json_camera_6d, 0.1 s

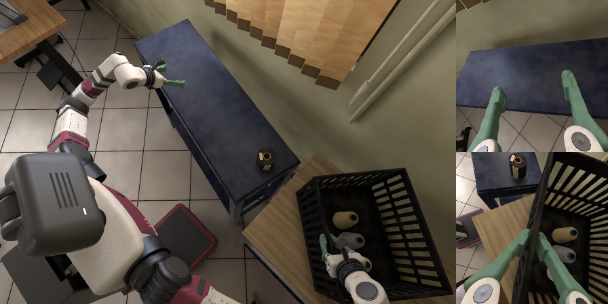R 296 262 722, -5 -27 96, 100 -9 3, 7. L -225 -308 983, 53 -28 80, 72 64 -26, 100. Camera 1915, -1 -37 -93
{"right": {"position": [0.296, 0.262, 0.722], "rotation": [-0.081, -0.958, -0.275, 0.996, -0.091, 0.025], "gripper": 0.007}, "left": {"position": [-0.225, -0.308, 0.983], "rotation": [0.440, -0.716, -0.541, 0.721, 0.641, -0.262], "gripper": 0.100}}

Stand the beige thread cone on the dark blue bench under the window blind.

{"right": {"position": [0.281, 0.265, 0.720], "rotation": [-0.081, -0.958, -0.275, 0.995, -0.092, 0.025], "gripper": 0.001}, "left": {"position": [-0.228, -0.308, 0.982], "rotation": [0.438, -0.717, -0.543, 0.722, 0.640, -0.264], "gripper": 0.100}}
